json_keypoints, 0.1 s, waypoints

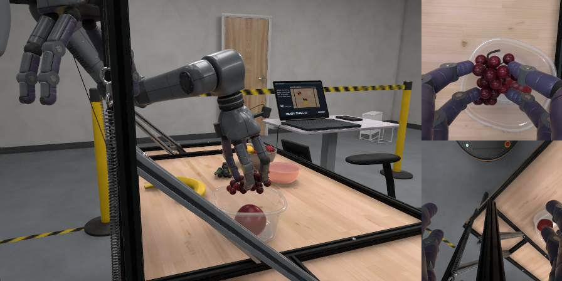R 452 31 348, 0 0 -100, 0 100 0, 151, tips 22 -87 176, 22 87 176, -22 87 176, -22 -87 176. L 622 351 126, 19 19 -96, 71 -71 0, 46, tips 23 31 176, 22 -34 176, -22 -25 175, -22 32 176. Camera 858 -335 374, -44 87 -22, 90 44 -1
{"right": {"points": [451.6, 30.6, 468.3, 451.6, -55.1, 348.4, 451.5, 116.2, 348.3], "thumb": [22.1, -87.4, 176.0], "index": [22.1, 87.2, 176.1], "middle": [-22.1, 87.2, 176.1], "ring": [-22.1, -87.2, 176.1]}, "left": {"points": [599.3, 327.9, 241.2, 645.1, 327.9, 125.5, 598.5, 374.3, 125.7], "thumb": [22.5, 30.6, 175.6], "index": [22.1, -34.3, 175.5], "middle": [-22.1, -25.1, 175.3], "ring": [-22.1, 31.6, 175.5]}}

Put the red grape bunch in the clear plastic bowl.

{"right": {"points": [451.5, 30.5, 468.4, 451.5, -55.2, 348.4, 451.4, 116.1, 348.4]}, "left": {"points": [594.7, 330.0, 234.6, 639.4, 333.1, 120.4, 603.9, 369.7, 118.9], "thumb": [22.4, 22.8, 173.7], "index": [22.1, -22.5, 173.1], "middle": [-22.1, -14.3, 172.0], "ring": [-22.1, 19.9, 172.8]}}
